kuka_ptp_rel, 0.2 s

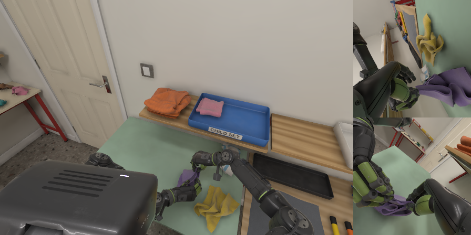R joints 70 35 -83 81 112 -49 -55, 511 -49 138, 2 18 -98, 9 98 18, 0, tips 16 37 125, 23 50 125, 5 49 126, -12 47 121, -28 49 110. L joints 56 25 -103 117 -24 -60 13, 432 -55 130, 92 2 -39, -2 100 1, 22, tips 15 -28 125, 21 -65 126, 4 -65 125, -13 -66 122, -28 -68 109. Torso joints 446. Base. Camera 28 -136 923, 69 28 -67, 37 -93 0

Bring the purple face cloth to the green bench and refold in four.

L: PTP_REL {A1 0.19, A2 -0.66, A3 0.28, A4 -2.98, A5 -1.03, A6 3.06, A7 0.48}
